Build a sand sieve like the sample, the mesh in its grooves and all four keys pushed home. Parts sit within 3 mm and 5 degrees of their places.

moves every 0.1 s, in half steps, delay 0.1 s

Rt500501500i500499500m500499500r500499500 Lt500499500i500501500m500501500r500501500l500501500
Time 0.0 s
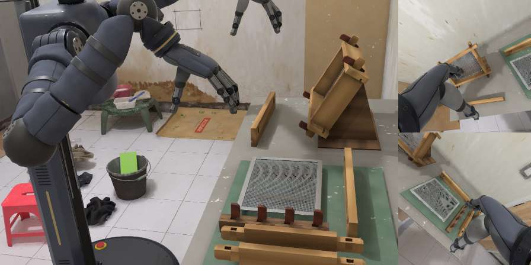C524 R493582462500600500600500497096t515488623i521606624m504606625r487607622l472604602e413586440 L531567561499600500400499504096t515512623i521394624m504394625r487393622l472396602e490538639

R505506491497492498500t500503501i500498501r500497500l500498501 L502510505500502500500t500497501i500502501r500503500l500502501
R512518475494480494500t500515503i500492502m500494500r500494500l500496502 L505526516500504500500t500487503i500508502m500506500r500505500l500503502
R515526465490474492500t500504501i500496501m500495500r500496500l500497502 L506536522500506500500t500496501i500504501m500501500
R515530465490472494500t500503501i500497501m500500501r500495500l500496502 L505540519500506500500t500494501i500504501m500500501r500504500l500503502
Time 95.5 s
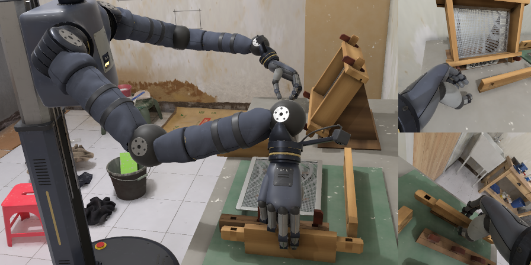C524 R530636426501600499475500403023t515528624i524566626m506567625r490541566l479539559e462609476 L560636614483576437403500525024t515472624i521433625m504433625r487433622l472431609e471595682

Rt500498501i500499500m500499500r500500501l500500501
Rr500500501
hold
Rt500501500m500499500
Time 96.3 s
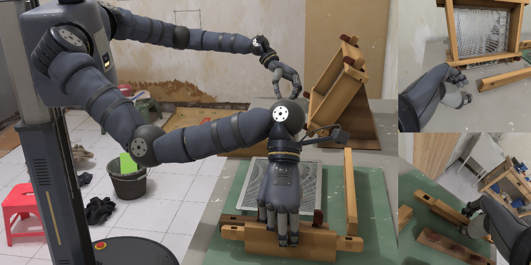C524 R530636427501600500475500403014t515533625i524562625m506562626r490540566l478539560e462609476 L560636614483576437403500525024t515472624i521433625m504433625r487433622l472431609e471595682

Rt500509497i499497499m500496498r500500499l501500499
Rt501517494i499493497m500493496r500500497l501500497
Rt502521492i499490496m499491495
Rt502519493r500500497l501500497
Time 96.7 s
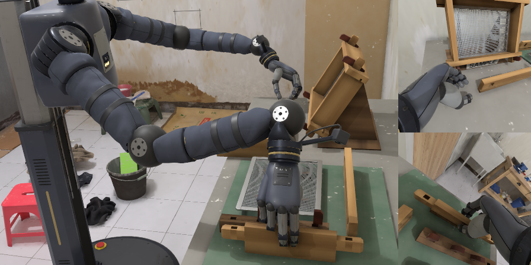C524 R530636427501600500475500403012t515534624i523561625m506561625r490540565l479539559e462609476 L560636614483576437403500525024t515472624i521433625m504433625r487433622l472431609e471595682

Ri498490497m499490496r500500497l501500497
Rr500500497
Rt502519493r500500497l500500498
Rr500500497l500500498
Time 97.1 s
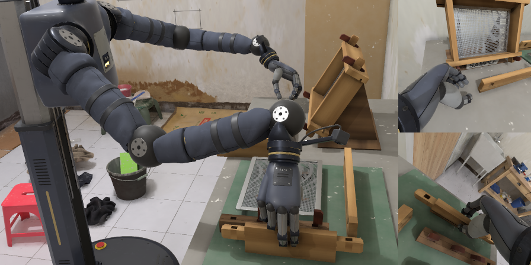C524 R530636427501600500475500403011t515535624i523561625m506561625r491540561l479539555e462609476 L560636614483576437403500525024t515472624i521433625m504433625r487433622l472431609e471595682

hold
R497478501r499501498l500501498
R497446501
R496422503e510470483
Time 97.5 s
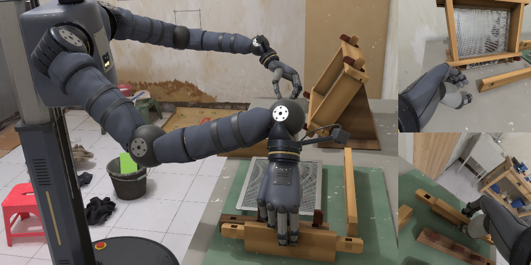C524 R530635427500600500475500403011t515535624i523561625m506561625r490540558l479539553e462609476 L560636614483576437403500525024t515472624i521433625m504433625r487433622l472431609e471595682

R496416507r500501499l500501499
R497430514502496501500
R497452521502486501500
R495472529500478500500r500501499l500501499
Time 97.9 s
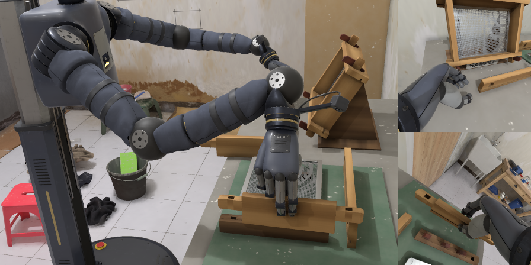C524 R529619428501600500476500403011t515535624i523561625m506561625r490541557l478541551e464603473 L560636614484576437403500525024t515472624i521433625m504433625r487433622l472431609e471595682

R493488537500472500500
R493494542500470500500
R494496544502470501500
R497496546502468501500
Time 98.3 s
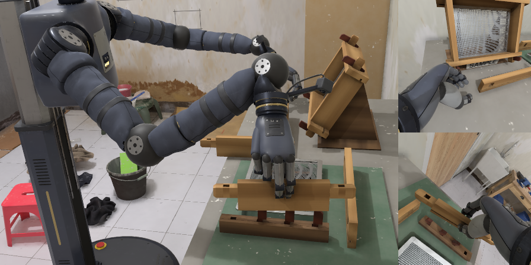C524 R528615436501600500495500400011t515535624i523561625m506561625r490542556l478542550e460607473 L560636614483576437403500525024t515472624i521433625m504433625r487433622l472431609e471595682

R498498545500468500500
R498498545500470500500
R498496545502470501500
R498496545502468501500
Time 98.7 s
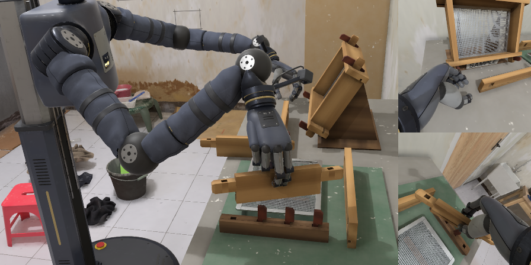C524 R527615447500600500522500402011t515535624i523561625m506561625r490542556l478542550e456613473 L560636614483576437403500525024t515472624i521433625m504433625r487433622l472431609e471595682

R496498544500468500500
R494498544500470500500
R493498546502470501500
R493498546502470501500
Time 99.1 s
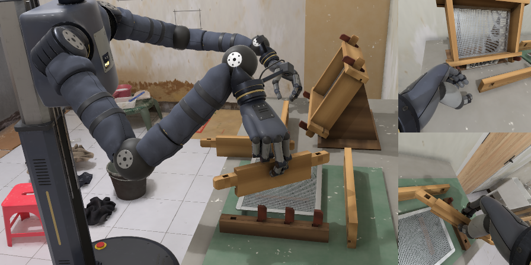C524 R526614456500600500544500410011t515535624i523561625m506561625r490542556l478542550e453616473 L560636614483576437403500525024t515472624i521433625m504433625r487433622l472431609e471595682

R495498545500468500500
R497496546500468500500t501519493m500491496r500501500
R496498548500470500500e489506499
R497498546502470501500
